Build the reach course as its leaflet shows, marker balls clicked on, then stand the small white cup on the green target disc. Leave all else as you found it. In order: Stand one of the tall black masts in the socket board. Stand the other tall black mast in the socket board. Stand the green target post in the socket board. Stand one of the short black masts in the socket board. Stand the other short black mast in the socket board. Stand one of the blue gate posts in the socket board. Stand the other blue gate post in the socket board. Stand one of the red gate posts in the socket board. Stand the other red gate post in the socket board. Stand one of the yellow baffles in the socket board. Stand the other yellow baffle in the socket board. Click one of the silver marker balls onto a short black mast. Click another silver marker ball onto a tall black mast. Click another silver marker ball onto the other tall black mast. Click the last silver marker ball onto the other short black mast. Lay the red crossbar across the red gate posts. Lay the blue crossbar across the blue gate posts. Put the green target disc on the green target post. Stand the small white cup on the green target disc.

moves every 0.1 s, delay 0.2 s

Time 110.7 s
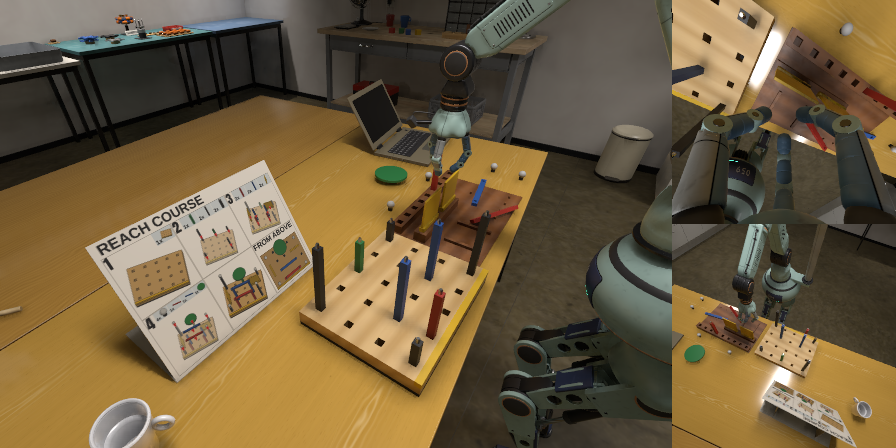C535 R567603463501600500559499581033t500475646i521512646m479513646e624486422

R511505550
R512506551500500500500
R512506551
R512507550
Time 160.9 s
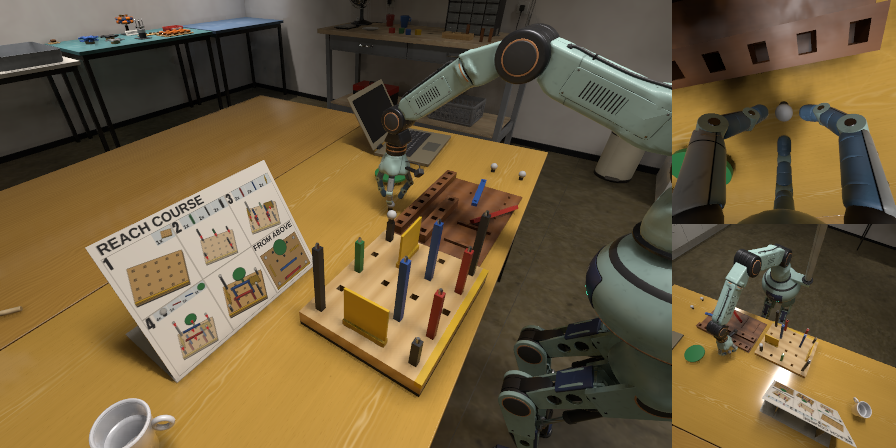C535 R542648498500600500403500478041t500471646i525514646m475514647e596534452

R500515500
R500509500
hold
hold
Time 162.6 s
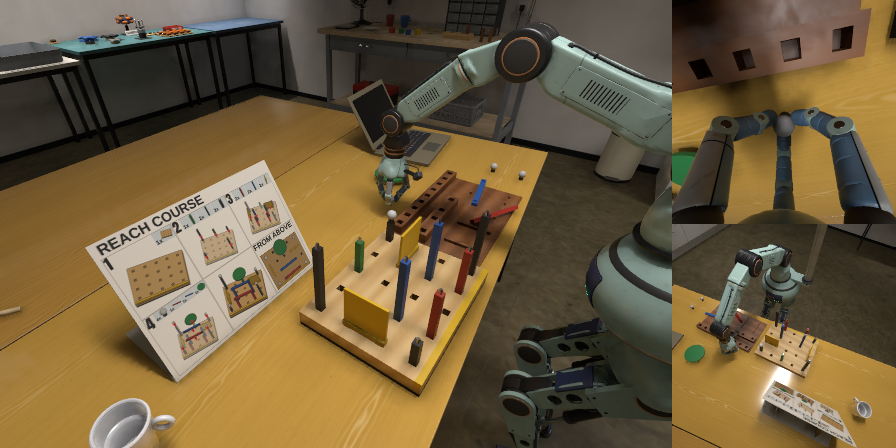C535 R540646493500600500402500478018t500483646i515509645m486508645e595534450

R481477459499501500500
R480477459
R480477459
R480478459500501500500
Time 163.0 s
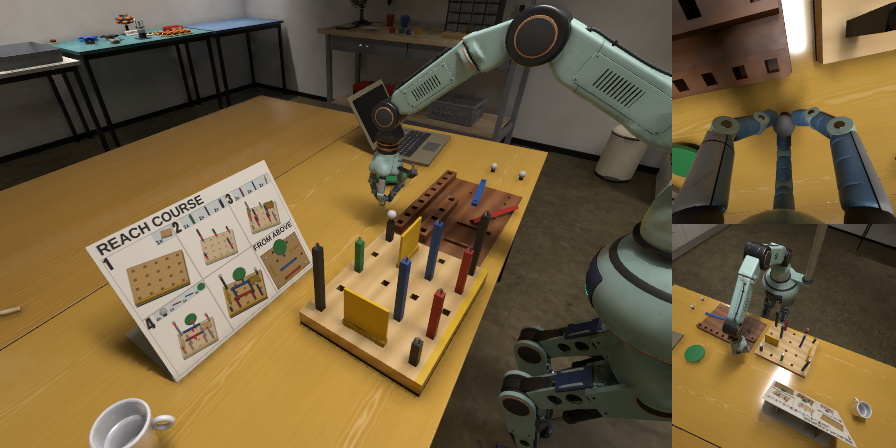C535 R531634473500600500402500479018t500483646i515509645m486508645e593522438

R480478458
R481479459499501499500
R481479459
R480479458499501500500
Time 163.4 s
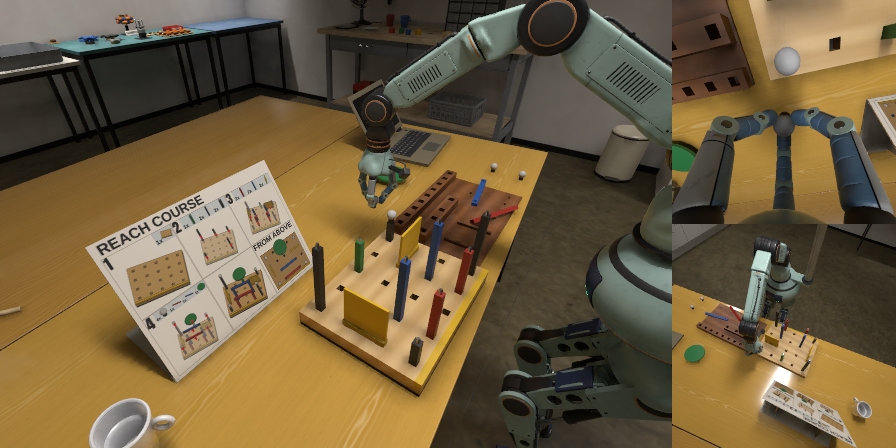C535 R522624455501600500402501481018t500483646i515509645m486508645e591516428

R480479458
R480479459
R480479458500501500500
R481480459
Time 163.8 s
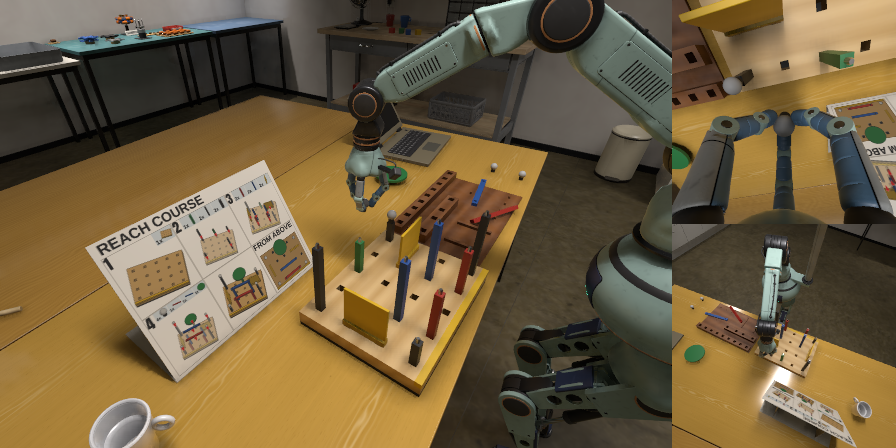C535 R514615436501600500402501481018t500483646i515509645m486508645e589514418

R480479459499501500500
R480479458
R480480458
R480481458500501500500
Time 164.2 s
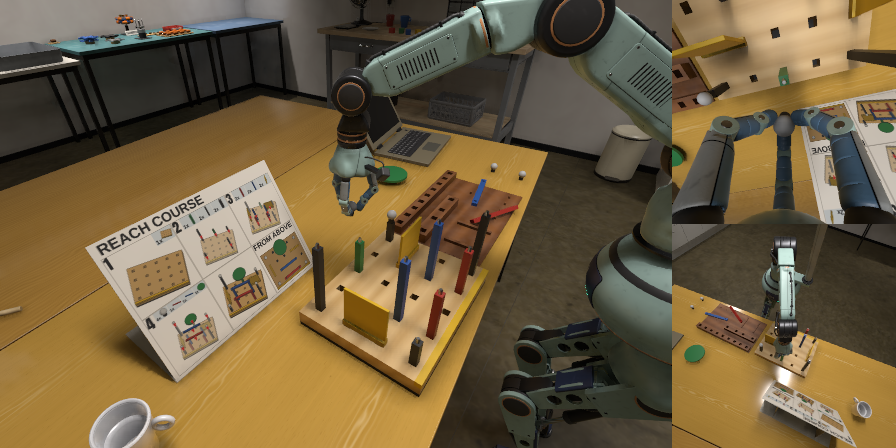C535 R505606418501600500401501483018t500483646i515509645m486508645e587515409

R480481457
R480482457
R480484459499501500500
R482487462
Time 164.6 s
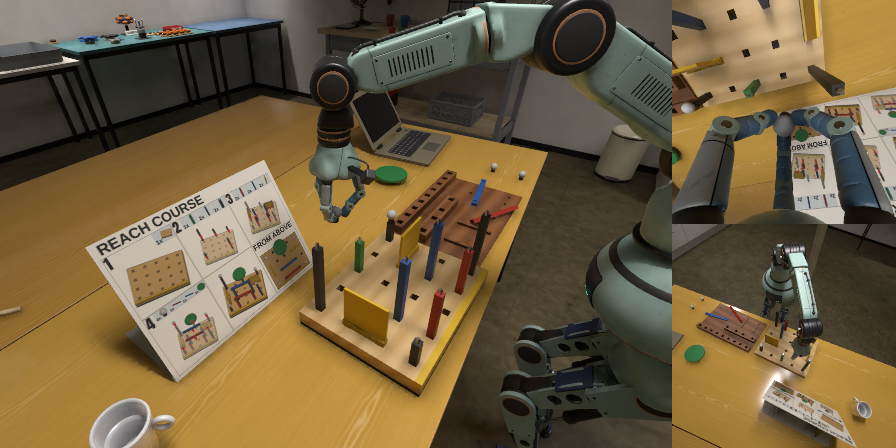C535 R496597399501600500401501484018t500483646i515509645m486508645e582521400

R487497473
R493507485
R497508495
hold
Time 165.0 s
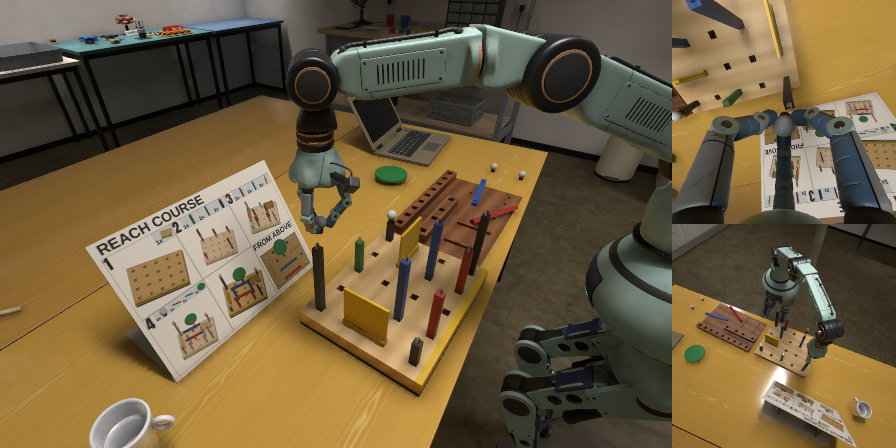C535 R491595387502600500401501485018t500483646i515509645m486508645e577531393

hold
Rt500510495m513493494
R500500500
hold
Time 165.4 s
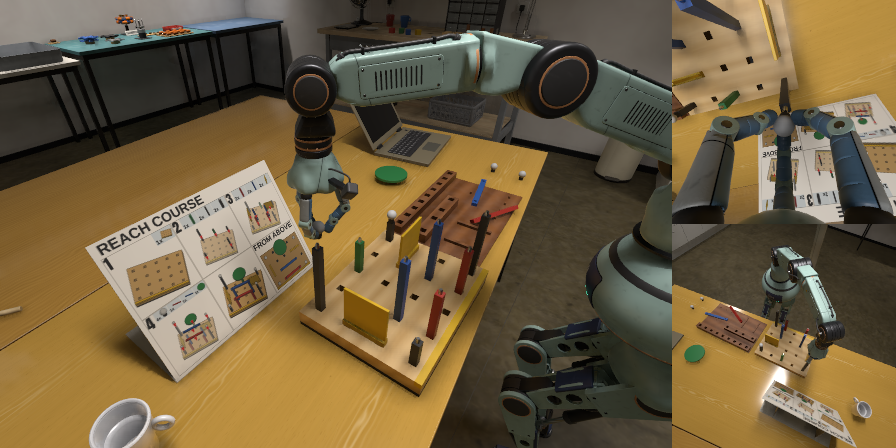C535 R491596386501600499401501485018t500483646i515509645m486508645e576532393

hold
hold
R499501500500500499500
R498502500500501497500
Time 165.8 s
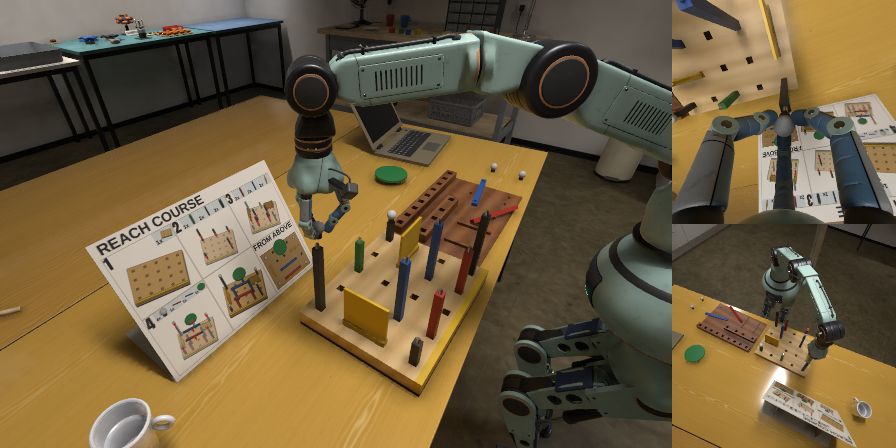C535 R491596386501600499401501485018t500483645i515509645m486509646e577532393

R498502500500501496500
R499502500500500497500
R500502501500500498500e491535497
R501502501e492532497
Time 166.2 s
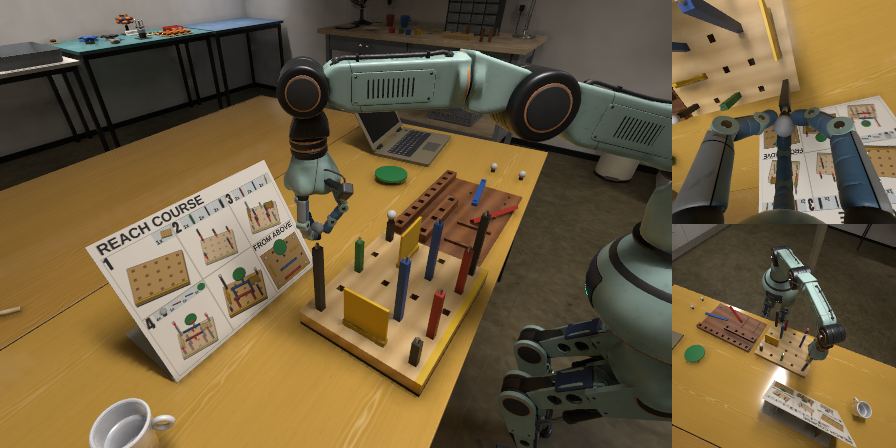C535 R490597386505600499401505486018t500483645i515509645m486509646e574540392

R501503500500500499500e497517498
Re499504499
R501501500
Re500500500
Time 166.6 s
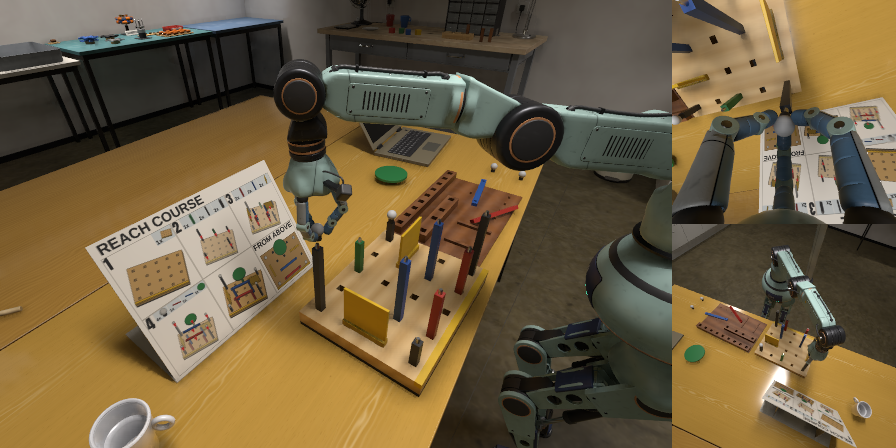C535 R490597387507600499401507486018t500483645i515509645m486509646e571552391

hold
hold
hold
R498500500e503487501
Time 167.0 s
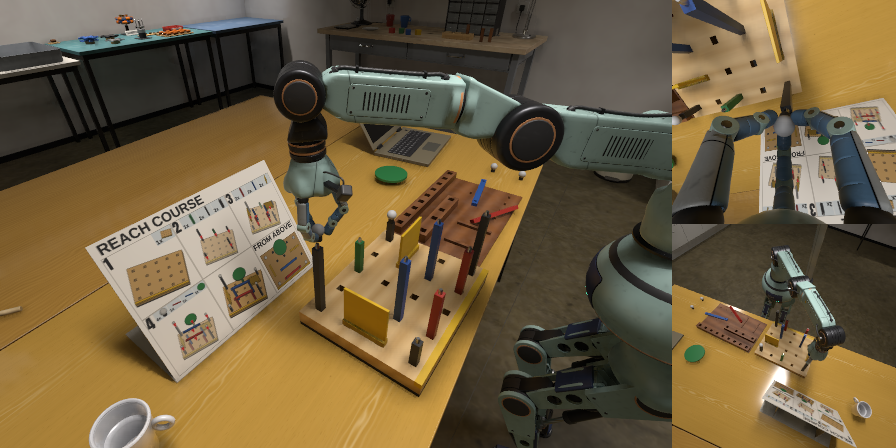C535 R490598387507600499401507486018t500483645i515509645m486509646e571552391

R498501500501500502500e507466503
R499502501501500503500e510460504
R502503500501500503500e509470503
R500501500e507481502
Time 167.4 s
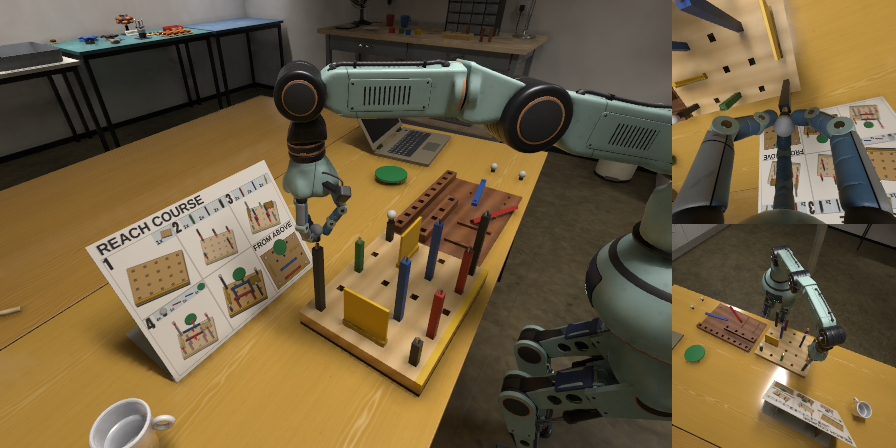C535 R490599387505600500401505486018t500483645i515509645m486509646e573541392

R499504500500500501500
R499505500
R500506500
R500505500
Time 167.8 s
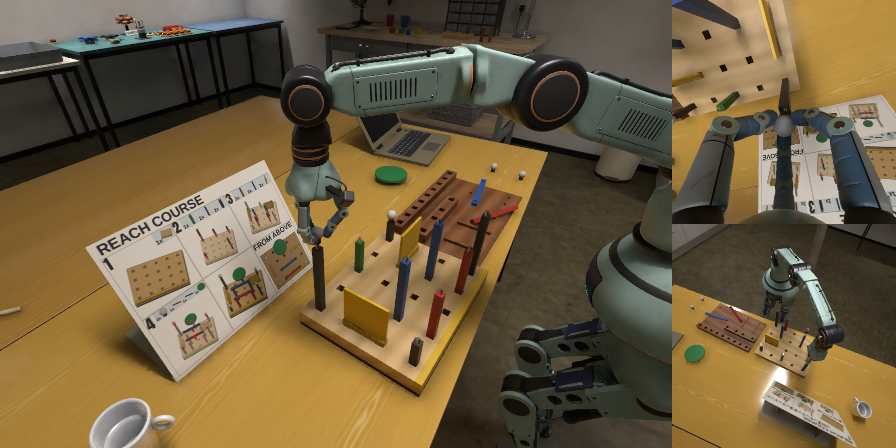C535 R490600387503600501401503486018t500483645i515509645m486509646e575536392

R500505500
R500505500
R500505500
R500505500
